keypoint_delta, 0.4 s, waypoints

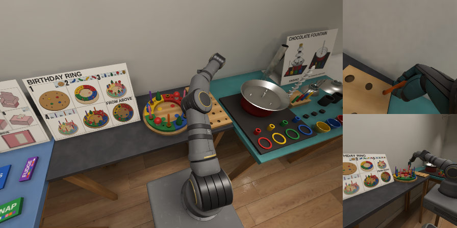R 210 546 724, 0 100 0, 3 0 100, 2, tips 11 31 104, 17 48 106, 3 43 103. Base. Camera 617, 0 78 63, 100 0 0

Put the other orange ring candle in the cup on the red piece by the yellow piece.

R498467499500500504500500495t504509497i499491497m500500500 B500500500
